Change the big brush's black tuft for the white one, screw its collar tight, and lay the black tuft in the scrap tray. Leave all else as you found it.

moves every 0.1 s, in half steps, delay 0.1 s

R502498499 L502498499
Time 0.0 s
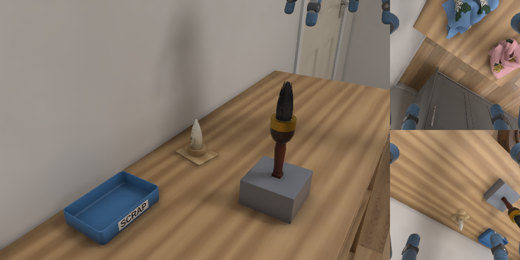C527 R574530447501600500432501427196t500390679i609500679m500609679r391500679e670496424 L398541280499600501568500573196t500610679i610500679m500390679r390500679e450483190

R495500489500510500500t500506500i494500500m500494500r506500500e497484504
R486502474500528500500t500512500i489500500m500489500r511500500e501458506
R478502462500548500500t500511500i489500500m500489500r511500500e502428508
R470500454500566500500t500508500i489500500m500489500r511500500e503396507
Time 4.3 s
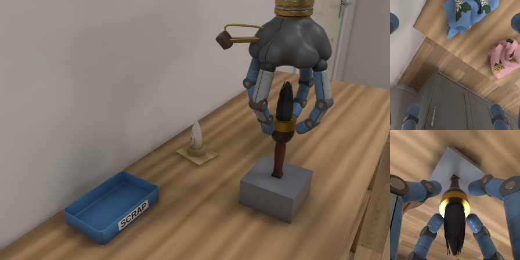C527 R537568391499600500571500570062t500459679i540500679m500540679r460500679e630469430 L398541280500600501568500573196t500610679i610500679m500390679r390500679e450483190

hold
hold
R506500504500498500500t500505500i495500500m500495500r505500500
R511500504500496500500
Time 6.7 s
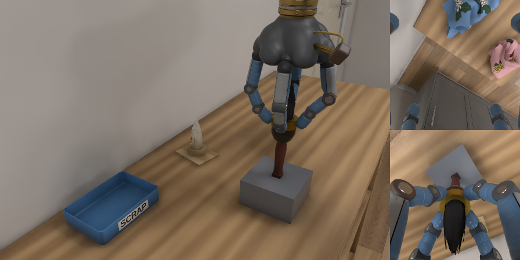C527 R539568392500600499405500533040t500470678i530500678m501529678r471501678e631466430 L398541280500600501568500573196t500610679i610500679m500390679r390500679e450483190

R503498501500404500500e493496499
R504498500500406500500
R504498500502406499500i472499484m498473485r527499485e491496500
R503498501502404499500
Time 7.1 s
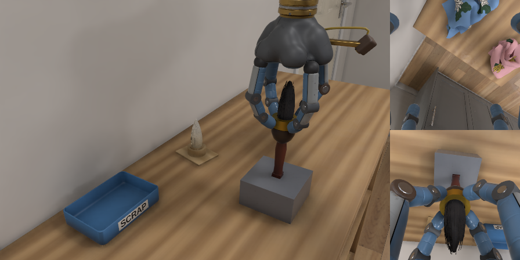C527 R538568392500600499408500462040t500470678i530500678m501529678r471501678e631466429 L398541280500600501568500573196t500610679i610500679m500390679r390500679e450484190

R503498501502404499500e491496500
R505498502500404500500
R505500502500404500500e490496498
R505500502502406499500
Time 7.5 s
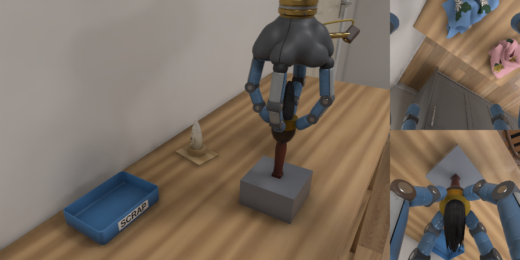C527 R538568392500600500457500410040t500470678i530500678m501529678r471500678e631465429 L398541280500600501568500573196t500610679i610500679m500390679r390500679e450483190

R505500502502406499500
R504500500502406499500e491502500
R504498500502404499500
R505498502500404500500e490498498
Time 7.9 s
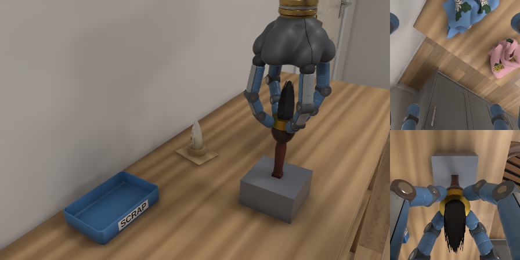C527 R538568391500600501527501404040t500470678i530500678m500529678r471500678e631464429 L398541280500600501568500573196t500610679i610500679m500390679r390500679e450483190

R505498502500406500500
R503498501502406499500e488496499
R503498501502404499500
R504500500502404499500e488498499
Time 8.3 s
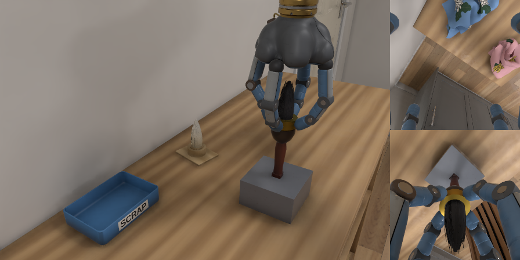C527 R538568391500600501584501446040t500470678i530500678m500529678r471500678e630463429 L398541280500600501568500573196t500610679i610500679m500390679r390500679e450483190

R504500500500404500500
R504498500500404500500e493498499
R504498503502418499500
R503500501502454499500
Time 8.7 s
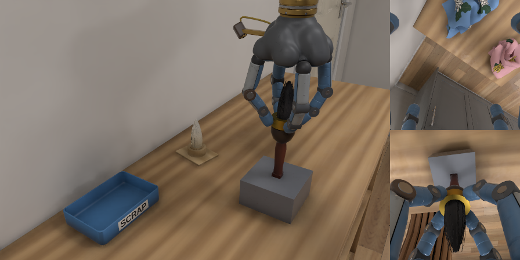C527 R538568391499600500599501514040t500470678i530500678m500529678r471500678e630463429 L398541280500600501568500573196t500610679i610500679m500390679r390500679e450483190

R503500501500486500500
hold
hold
R504498500502502499500t500513494i481499491m499482492r518499491
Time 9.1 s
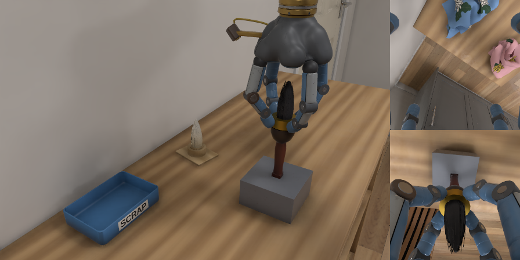C527 R538568391499600500596501527040t500470678i530500678m500529678r471500678e630463429 L398541280500600501568500573196t500610679i610500679m500390679r390500679e450483190

R503498501502506499500t500503499i495500498m500496498r505500498
R503498501500516500500t500499500i501500500m500501500r499500500
R504500500500532500500t500499500i501500500m500501500r499500500
R504500500500558500500t500498500i501500500m500501500r499500500e493498499
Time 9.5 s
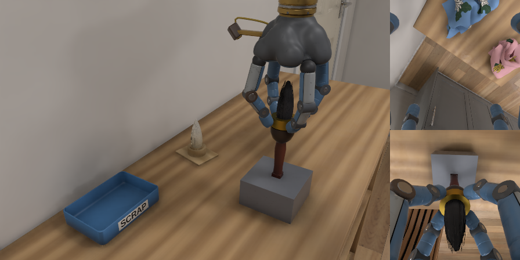C527 R538567391499600500598501518043t500468679i532500679m501531679r469500679e630463429 L398541280500600501568500573196t500610679i610500679m500390679r390500679e450483190

R504500498500582500500t500498499i502500499m500502499r498500499
R502498499500594500500t500496500i505500500m499505500r495500500
R503498501500596500500t500496500r494499500e496502500
R503500501500596500500m499504500r496500500
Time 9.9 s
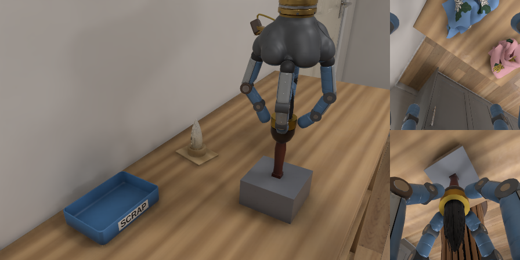C527 R538567391500600500590501457050t500464679i535500679m500534678r465500678e630464429 L398541280500600501568500573196t500610679i610500679m500390679r390500679e450483190

R502500499500596500500t500499500m500502500
R504498498500596500500e491504500
R504498498500596500500m500501501
R504500498500596500500e491502500
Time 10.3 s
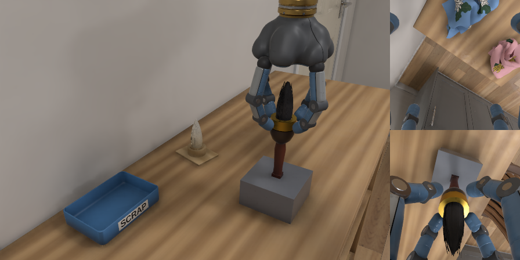C527 R538567392500600501539501408055t500462679i537500679m500536678r463500678e630464429 L398540280500600501568500573196t500610679i610500679m500390679r390500679e450483190

R504500500500596500500r500500501
R503498501500596500500e496504500
R503500501500596500500
R503500501500594500500e498506501
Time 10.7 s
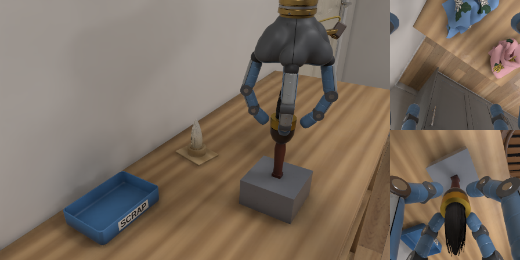C527 R538568392501600500467501406056t500462679i537500679m500537679r462500679e630464429 L398541280500600501568500573196t500610679i610500679m500390679r390500679e450483190

R503498501500594500500
R504498498500596500500e494506501
R502500499500596500500
R503500501500596500500e498504501
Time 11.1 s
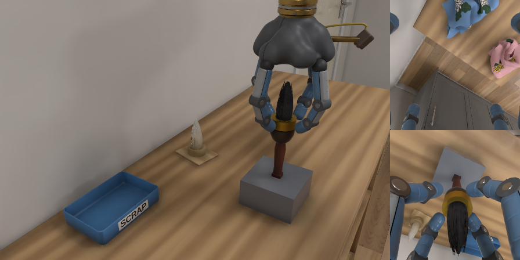C527 R538567392501600500413501451056t500462679i537500679m500537679r462500679e630465429 L398540280500600501568500573196t500610679i610500679m500390679r390500679e450483190

R504500500500596500500
R504498498501596502500e498504501
R502498499501596502500
R504500500500594500500e501506502
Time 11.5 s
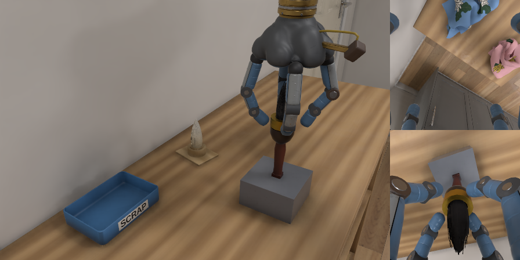C527 R539568392500600500403500522056t500462679i537500679m500537679r462500679e630465429 L398540280500600501568500573196t500610679i610500679m500390679r390500679e450483190

R504500500498594501500
R503498501500596500500e498504501
R503498501500596500500
R502500499500596500500e494506501
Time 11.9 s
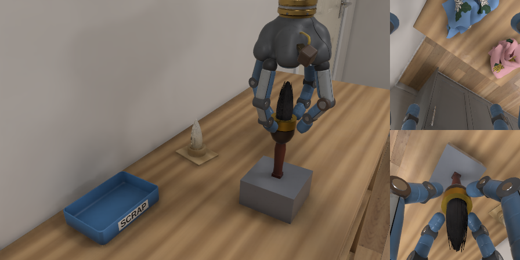C527 R539568392500600500442500582056t500462679i537500679m500537679r462500679e631466430 L398540280500600501568500573196t500610679i610500679m500390679r390500679e450483190

R504500498501596502500
R504500498501594502500e496506500
R504500500500566500500
R503498501500528500500
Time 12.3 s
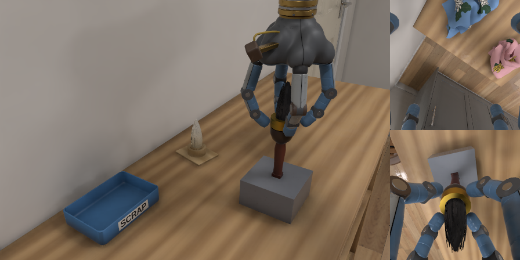C527 R539568391500600500508500600056t500462679i537500679m500537679r462500679e631467430 L398541280500600501568500573196t500610679i610500679m500390679r390500679e450483190

hold
hold
R500498500500496500500t500501500i499500500m500498500r502500500
R497498499500494500500t500505500i495500500m500494500r506500500
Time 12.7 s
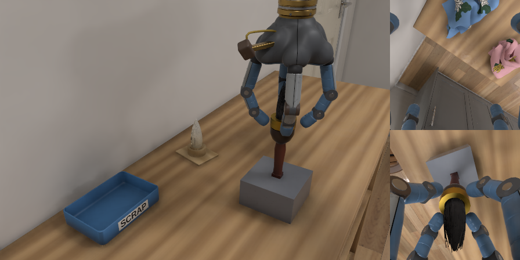C527 R538568391500600500514500599055t500462679i537500679m500537679r462500679e631467430 L398541280500600501568500573196t500610679i610500679m500390679r390500679e450483190

R497498499500494500500t500505500
R502500499501492502500t500505500i495500500m500494500r506500500
R504500498501484502500t500505500i495501500m500494500r506500500
R504500500500470500500t500501500i495500500m500497500r501500500
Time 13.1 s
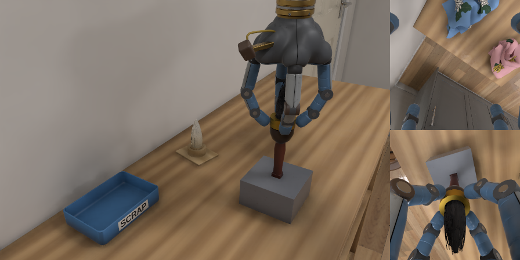C527 R538568391499600500508500600044t500468679i532500679m500531679r468500680e630468430 L398541280500600501568500573196t500610679i610500679m500390679r390500679e450483190

R503500501500442500500t500504498i494500497m500493497r507500497e493498499
R503500501498418501500t500512494i483499491m501482490r518500490
R503500501500408500500t500519490i474499485m501473484r529501484e493498499
R503498501500406500500t500520489i472499484m501472484r530501483
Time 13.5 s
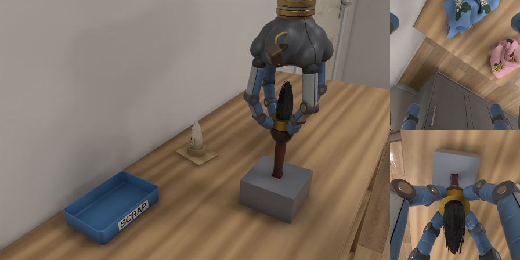C527 R538568391499600499461500592040t500469679i530500678m499529678r470499679e630467430 L398541280500600501568500573196t500610679i610500679m500390679r390500679e450483190

R504496500500404500500i473499485e490496498
R504496500500406500500t500519490
R504496498500406500500e493496499
R504496498500406500500
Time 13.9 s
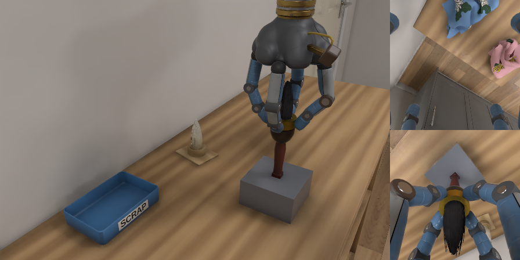C527 R538568391500600499410500543039t500470678i529500678m500529678r470499679e630466430 L398541280500600501568500573196t500610679i610500679m500390679r390500679e450483190

R504496500500404500500e493496499
R503496501500404500500
R503496501500406500500e493496499
R504498500502406499500
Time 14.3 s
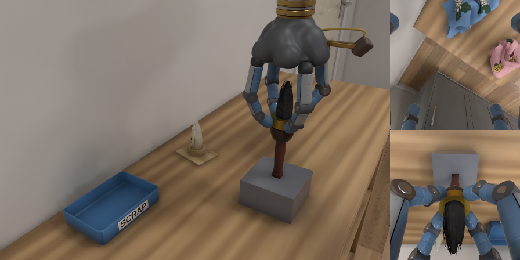C527 R538568392500600499404500472039t500470678i529500678m500529678r470500679e630466429 L398541280500600501568500573196t500610679i610500679m500390679r390500679e450483190

R504496500502406499500e491498500
R502496499500406500500
R503498501500406500500i473498485r529502484e496496500
R504498500500406500500
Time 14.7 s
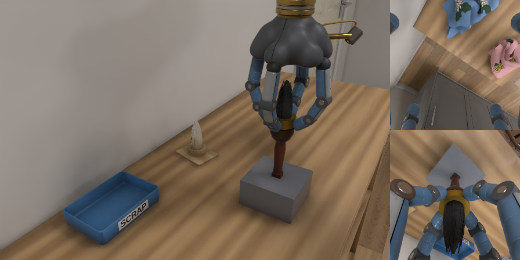C527 R537568391501600499446500416039t500470678i529500678m499528678r470500679e630465429 L398541280500600501568500573196t500610679i610500679m500390679r390500679e450483190

R504498500502404499500e491498500
R503498501503404501500
R503498501501406502500e493496499
R504498500500406500500
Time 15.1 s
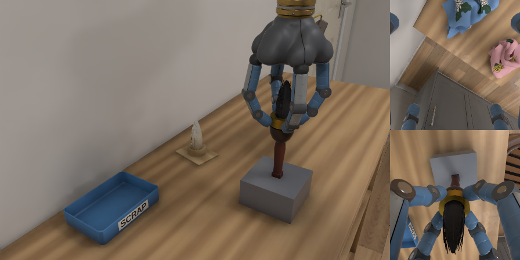C527 R537568391500600500515500401039t500470678i529500678m500528678r470500679e630465429 L398541280500600501568500573196t500610679i610500679m500390679r390500679e450483190

R504498503500406500500e490496498
R503496501500406500500
R503496501503406501500
R503498501501406502500e493500499
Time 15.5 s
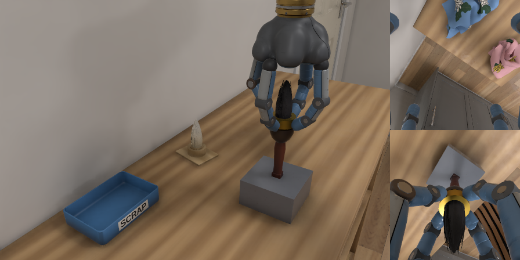C527 R537568391500600500576500435039t500470678i529500678m500528678r470500678e629463429 L398541280500600501568500573196t500610679i610500679m500390679r390500679e450483190

R503498501500404500500
R504498500501404502500e495496498
R504498498501406502500
R502498499500424500500
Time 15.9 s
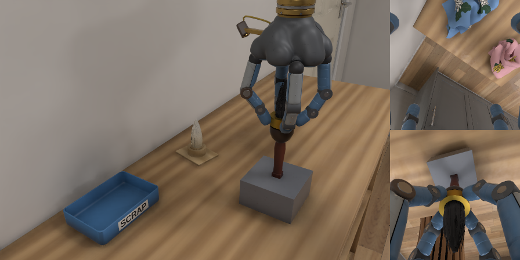C527 R537568391500600500600500502039t500470678i529500678m500528678r470500678e629463429 L398541280500600501568500573196t500610679i610500679m500390679r390500679e450483190

R503498501500462500500
R503498501501490502500i473497485m501473485
hold
hold
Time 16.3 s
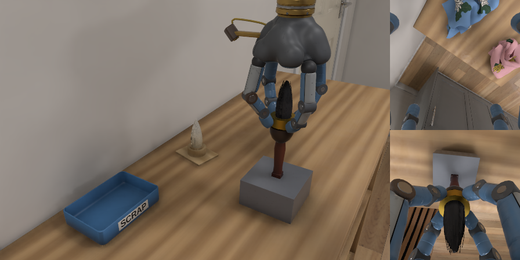C527 R537567391499600500596500528039t500470678i529499678m500528678r470500678e629463429 L398541280500600501568500573196t500610679i610500679m500390679r390500679e450483190

R503498501500502500500t500511495i485499493m500485493r517501492
R502498499500506500500t500501500i498500500m500498500r502500500
R502498499500518500500t500499500i501500500m500501500r499500500
R502498499501532502500t500499500i501500500m500501500r499500500e493498499
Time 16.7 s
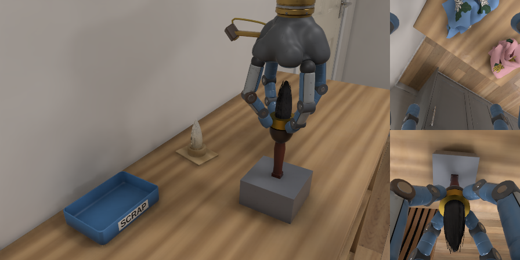C527 R537567391500600500597500524042t500468679i531499679m500530679r469500679e629463429 L398541280500600501568500573196t500610679i610500679m500390679r390500679e450483190

R502498499501558502500t500499499i501500499m500501499r499500499
R504498498500582500500t500498499i502500499m500502499r498500499e496500500
R504500500500592500500t500495499i505500499m499506499r495499499
R503500501500594500500t500495500i505501500m499507500r494499500
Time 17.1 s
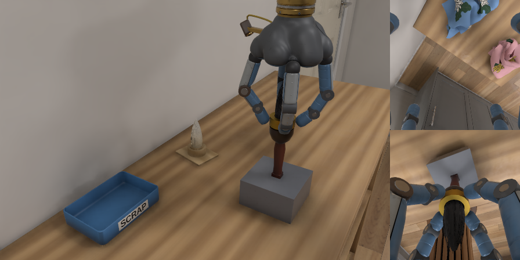C527 R537567391500600501597500475047t500466678i533499678m500532678r467500679e629463429 L398541280500600501568500573196t500610679i610500679m500390679r390500679e450483190

R503500501500594500500t500498501m500504501r496500501e491504500
R503498501500594500500
R504498498500594500500r501500500e498502501
R504500498500594500500i500500501r501500500
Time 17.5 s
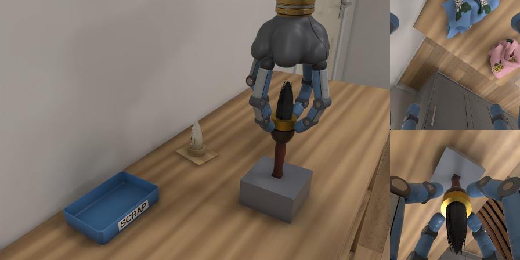C527 R537567391500600501557500418055t500463679i537500678m500537679r462500679e629463429 L398541280500600501568500573196t500610679i610500679m500390679r390500679e450483190

R504500498500594500500e496502500
R504500500500594500500
R503498501500594500500
R503498501500594500500e494508501
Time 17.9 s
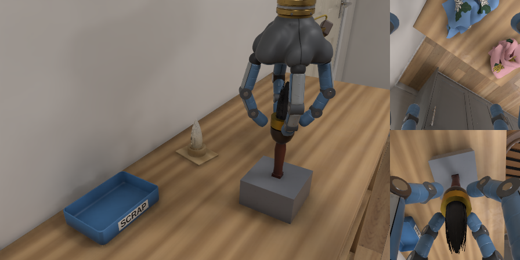C527 R537568392501600500489501401055t500463679i537500679m500537679r463500679e629464429 L398541280500600501568500573196t500610679i610500679m500390679r390500679e450484190

R503500501500594500500
R502500499500594500500e494504501
R504498498500594500500
R502496499500594500500e496500500
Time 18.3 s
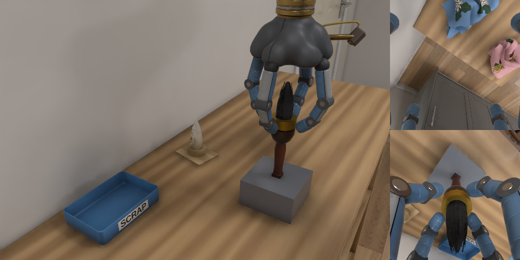C527 R537568392501600500426501433055t500463679i537500679m500537679r463500679e629465429 L398541280500600501568500573196t500610679i610500679m500390679r390500679e450483190

R502498499500594500500
R503498501500594500500e498504501
R504498500501594502500
R504500500501594502500e496504500
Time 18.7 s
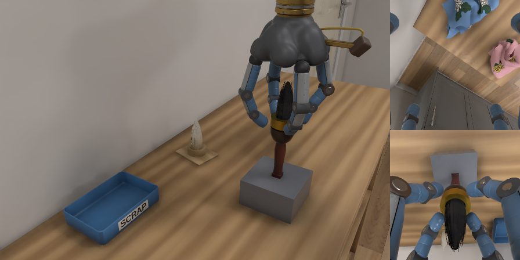C527 R538567392501600500400501498055t500463679i537500679m500537679r463500679e629465429 L398541280500600501568500573196t500610679i610500679m500390679r390500679e450483190

R504500500500594500500
R503498501498594501500e496506500
R503500501498594501500
R504500500500594500500e496506500
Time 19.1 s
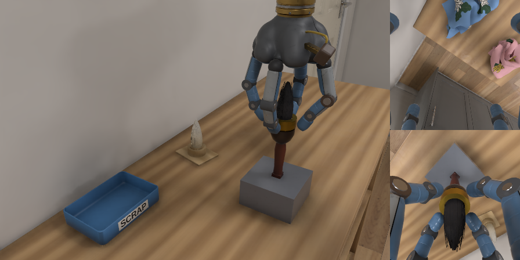C527 R538567391500600499424500565055t500463679i537500679m500537679r463500679e630465429 L398541280500600501568500573196t500610679i610500679m500390679r390500679e450483190

R504500498500594500500
R504498498500592500500e498506501
R504498500501594502500
R504498500501576502500e500502500
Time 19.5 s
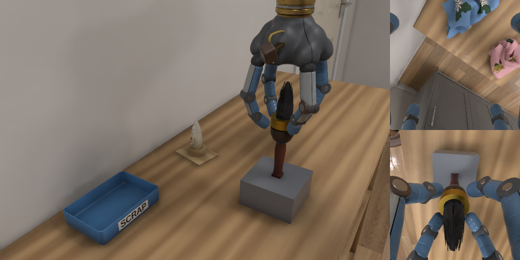C527 R538567391500600500484500599055t500463679i537500679m500537679r463500679e630467430 L398541280500600501568500573196t500610679i610500679m500390679r390500679e450483190

R504500500500538500500
hold
hold
R501498497t500502500i497500500m500497500r503500500
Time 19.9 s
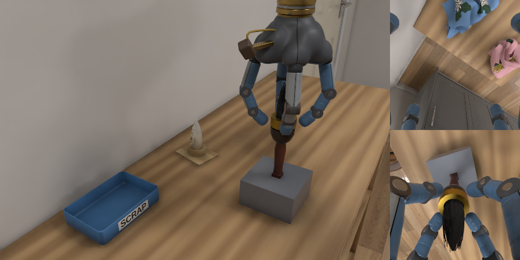C527 R538567391500600500511500599055t500463679i537500679m500537679r463500679e630466430 L398541280500600501568500573196t500610679i610500679m500390679r390500679e450483190

R501498497500496500500t500505500i494500500m500495500r506500500
R502498499500494500500t500505500m500495500
R502500499500492500500t500505500i494500500m500494500r506500500
R502500499500482500500t500505500i494500500m500494500r506500500
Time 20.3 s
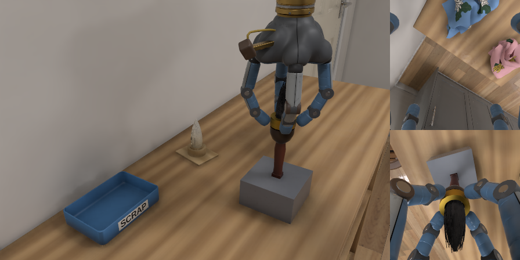C527 R538567391500600500508500600046t500467679i532500679m500533679r467500679e630466429 L398541280500600501568500573196t500610679i610500679m500390679r390500679e450483190

R503500501500468500500t500501499i498500499m500499499r502500499
R504500500498444501500t500507496i488500494m500489494r513500494e500500500
R504500500498420501500t500515492i478499488m500478488r523501488
R503498501501408502500t500520490i471499483m501471484r530501483e493500499
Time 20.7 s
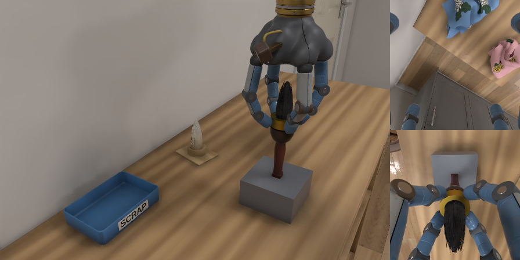C527 R538567391500600499475501597042t500469678i530501679m499530678r469499679e630466429 L398541280500600501568500573196t500610679i610500679m500390679r390500679e450483190

R503498501501406502500
R503496501500406500500i472499485m501473486e496496500
R503496501500406500500
R502496499500406500500i472498485r529502484e496496500
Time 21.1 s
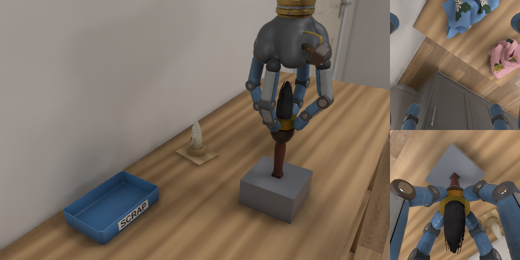C527 R538568391500600499417501556040t500470678i529501678m499529678r470499679e630466429 L398541280500600501568500573196t500610679i610500679m500390679r390500679e450483190

R502496499500406500500
R502496499500406500500e491498500
R502496499501406502500
R502498499501406502500e493498499
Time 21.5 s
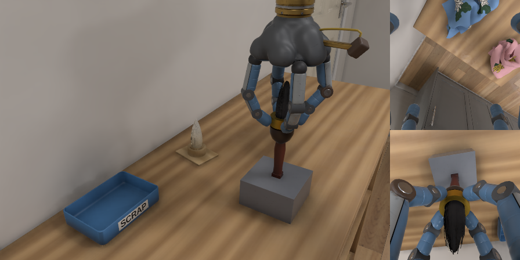C527 R538567391501600499401501488040t500470678i529500678m499529678r470499679e629465429 L398540280500600501568500573196t500610679i610500679m500390679r390500679e450483190

R503498501500406500500
R503498501500406500500e493496499
R503498501500406500500
R503498501501406502500e493498499
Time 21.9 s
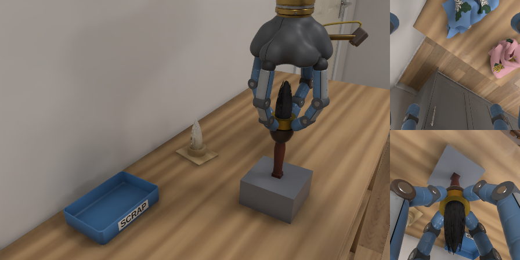C527 R537567391501600500433500426040t500470678i529500678m500529678r470499679e629465429 L398541280500600501568500573196t500610679i610500679m500390679r390500679e450483190

R503498501501406502500
R504498500500406500500
R504498500500406500500i472497485m502473486r529503484e493502499
R503498501501406502500
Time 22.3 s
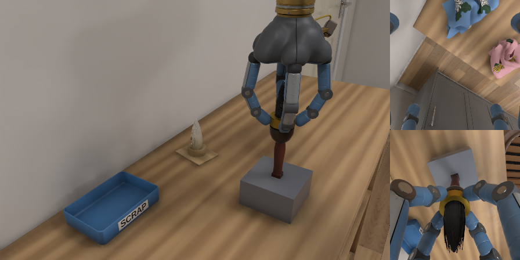C527 R537567391501600500498500400040t500470678i529500678m500529678r470499679e629465429 L398541280500600501568500573196t500610679i610500679m500390679r390500679e450483190

R502498499501406502500e490496498
R502498499500408500500
R502498499500406500500
R502498499501406502500e497498499
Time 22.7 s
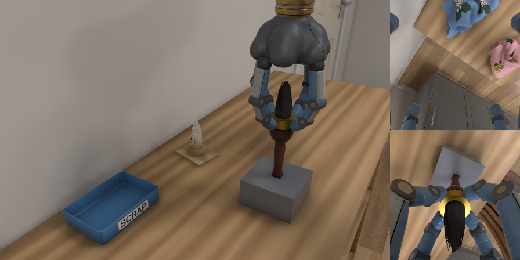C527 R537567391501600500563500423040t500470678i529500678m501529678r470500678e629464429 L398541280500600501568500573196t500610679i610500679m500390679r390500679e450483190

R504498500501406502500
R504496500500406500500e496500500
R504496500500406500500
R502498499501406502500e496500500
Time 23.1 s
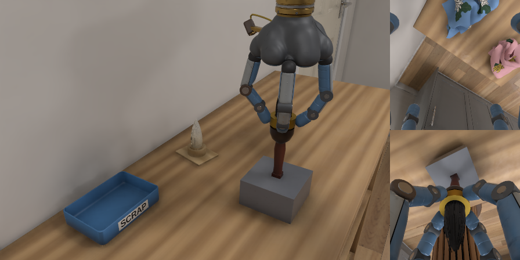C527 R537567391500600501599500484040t500470678i530500678m501529678r470500678e629463429 L398540280500600501568500573196t500610679i610500679m500390679r390500679e450483190

R504498498501424502500
R504498500500462500500
R503498501
hold
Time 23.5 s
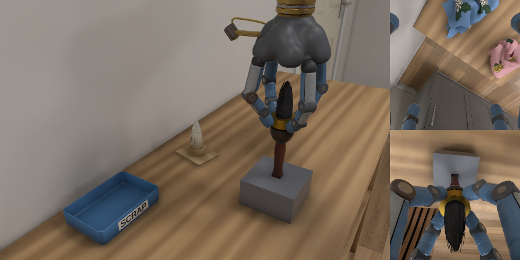C527 R537567391500600501596500527040t500470678i530500678m501529678r470500678e629463429 L398541280500600501568500573196t500610679i610500679m500390679r390500679e450483190

hold
hold
R503500501501502502500t500511495i484499492m500485493r516501492
R503500501501506502500t500501500i498500500m500498500r502500500
R504500498500516500500t500499500i501500500m500501500r499500500
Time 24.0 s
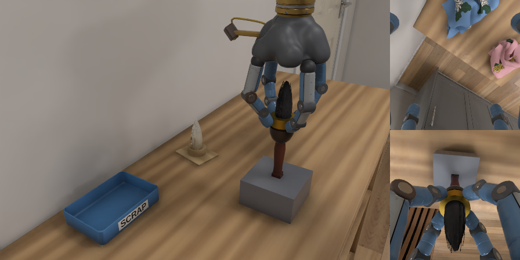C527 R537567391500600501597500526040t500470678i530500678m501530678r470500679e629463429 L398541280500600501568500573196t500610679i610500679m500390679r390500679e450483190

R504498498500530500500t500499500i501500500m500501500r499500500e496500500
R502500499500556500500t500498499i501500499m500501499r498500499
R503500501500582500500t500498499i502500499m500502499r498500499e498502501
R504500500501592502500t500495500i505500500m499505500r495500500
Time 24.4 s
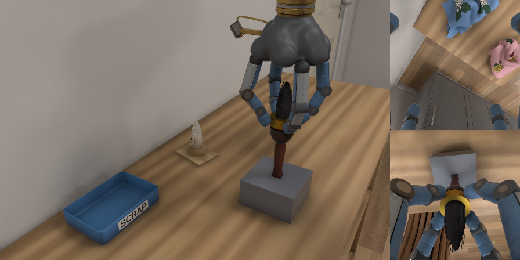C527 R537567391500600501600500501045t500468679i532499679m501532679r468501679e629463429 L398541280500600501568500573196t500610679i610500679m500390679r390500679e450483190

R504498500501594502500m499506500r495499500e496504500
R504498498500594500500m499504500r497500500
R502500499500594500500m500501500r499500500e494504501
R502500499500592500500
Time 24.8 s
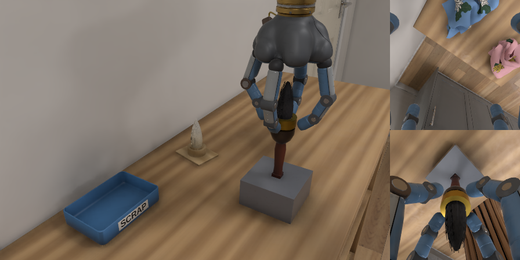C527 R537567391500600501577501436055t500463678i537499679m500537678r463500679e629463429 L398540280500600501568500573196t500610679i610500679m500390679r390500679e450483190

R503498501500592500500i500501500e498504501
R504498500500594500500
R504498498500594500500e501504502
R502500499501592502500
